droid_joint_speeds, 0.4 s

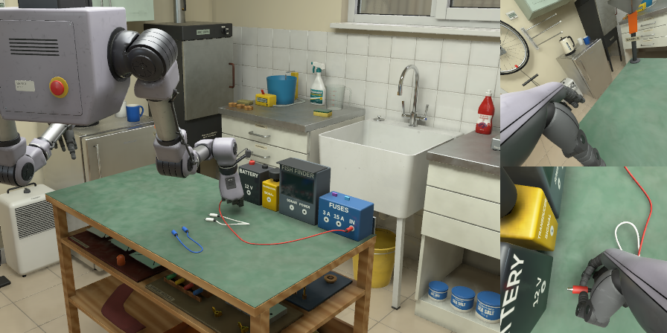R joints 22 -4 63 -7 -76 152, 574 -263 32, 64 25 -72, -59 -44 -68, 1, tips 14 34 109, 22 55 110, 5 45 63, -12 43 56, -28 40 51. L joints 4 5 110 -9 -78 38, 500 330 188, 11 -13 -99, -83 -56 -2, 96, tips 15 12 123, 26 -105 124, 5 -106 125, -16 -106 122, -40 -102 103. Torso joints 627. Base. Camera -1112 -762 741, 92 24 -32, 25 -97 0

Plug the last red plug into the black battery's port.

[0.30, 0.07, -0.45, 0.10, 0.08, 0.06, 1.00, -0.002, 0.005, -0.003, -0.003, -0.005, -0.003, 0.000, 0.000, 0.000, 0.000, 0.000, 0.000, 0.000, 0.000, 0.000, -0.01, 0.01, 0.01, 0.00, 0.00, 0.00, 0.00, 0.000, 0.000, 0.000, 0.000, 0.000, 0.000, 0.000, 0.000, 0.000, 0.000, 0.000, 0.000, 0.000, 0.000, 0.000, 0.000, 0.000, 0.000, 0.000]
